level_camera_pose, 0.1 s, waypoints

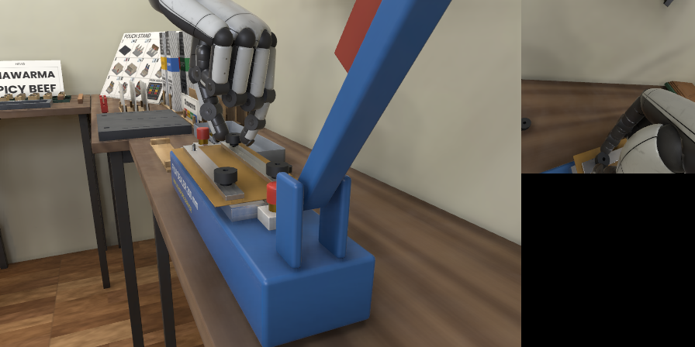R -35 101 506, 0 100 2, 91 0 -41, 6, tips 21 47 176, 23 85 179, 9 64 89, -15 61 79, -31 60 72. Base. Camera 205, 0 31 95, 100 0 0
R491525376500600502591500459006t500500500i500500500m500500500r500500500l500500500 B500500500

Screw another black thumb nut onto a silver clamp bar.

R491525377500600501568500426000t503508498i501489497m500499500r500501500l501500500
